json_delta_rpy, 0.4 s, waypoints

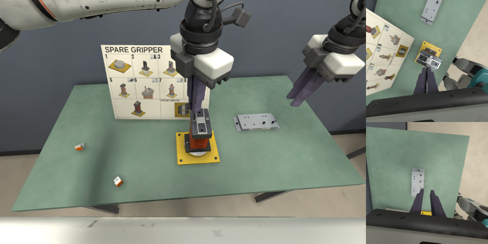R 481 -351 1011, 0 0 -100, -100 0 0, 22. L 415 -32 1051, 1 -1 -100, -80 -60 0, 4. Base. Head 0 54. Camera 143 0 1358, 58 0 -81, 0 -100 0

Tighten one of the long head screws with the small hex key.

{"right": {"position": {"x": 0.3, "y": 0.5, "z": 0.2}}, "left": {"position": {"x": -0.1, "y": 0.9, "z": 3.0}, "rotation": {"roll": 0.4, "pitch": 0.0, "yaw": 3.6}, "grip": 0.00}, "base": {"forward": 0.1, "left": 0.1, "turn_left": 0.0}, "head": {"pan": 0.1, "tilt": -0.1}}
